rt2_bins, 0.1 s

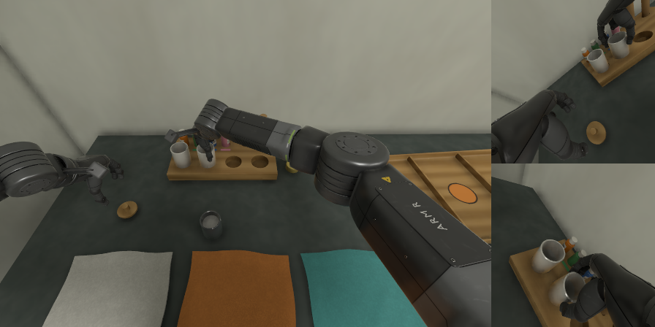R 594 161 85, 3 -2 -100, 87 49 2, 51, tips 15 12 124, 24 79 125, 6 79 125, -10 43 56, -22 41 51. L 414 375 116, 0 0 -100, -100 -6 0, 68, tips 15 -6 124, 24 -88 125, 6 -88 125, -10 -40 66, -21 -39 59. Base. Head 3 46. Camera 89 8 590, 67 3 -74, 5 -100 0

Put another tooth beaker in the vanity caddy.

0 128 128 128 128 128 128 110 128 128 128 128 128 128 128 128 128 128 128 128 128 128 128 128 128 128 128 128 128 76 128 128 128 128 128 128 128 128 128 128 128 128 128 128 128 128 128 128 128 128
